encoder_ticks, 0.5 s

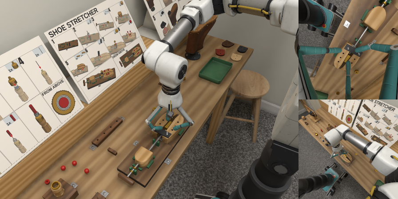R joints 81 29 -103 110 -105 76 -93, 375 -19 81, 0 0 -100, 100 -6 0, 45, tips 0 -29 168, 25 14 168, -25 14 168. Torso joints 421. Base. Camera 125 551 835, 36 -62 -69, -87 -50 0
2969,2382,874,3301,857,2916,988,45,0,-29,168,25,14,168,-25,14,168,421,0,0,2048

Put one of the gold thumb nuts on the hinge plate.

2969,2382,874,3301,857,2916,988,172,0,-94,200,81,47,199,-82,47,199,421,0,0,2048
